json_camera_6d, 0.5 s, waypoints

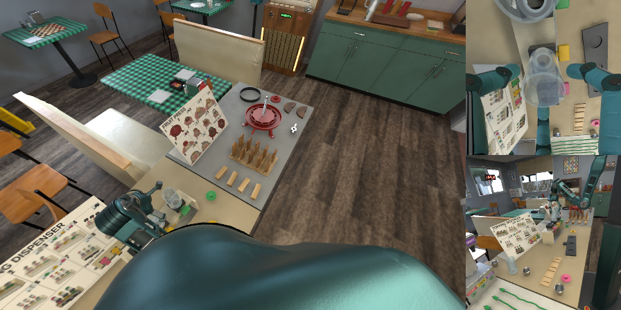R -303 227 645, -1 58 81, 36 76 -54, 69, tips 0 -43 152, 37 21 152, -37 21 152. Base. Head -25 55. Camera 924, 0 -57 -82
{"arm": {"position": [-0.303, 0.227, 0.645], "rotation": [0.933, -0.287, 0.219, 0.361, 0.760, -0.541], "gripper": 0.069, "thumb": [0.000, -0.043, 0.152], "index": [0.037, 0.021, 0.152], "middle": [-0.037, 0.021, 0.152]}, "base": [0.000, 0.000, 0.000], "head": [-0.438, 0.959]}

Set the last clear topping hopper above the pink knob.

{"arm": {"position": [-0.303, 0.221, 0.636], "rotation": [0.933, -0.287, 0.219, 0.361, 0.760, -0.541], "gripper": 0.072, "thumb": [0.000, -0.044, 0.153], "index": [0.038, 0.022, 0.153], "middle": [-0.038, 0.022, 0.153]}, "base": [0.000, 0.000, 0.000], "head": [-0.438, 0.959]}
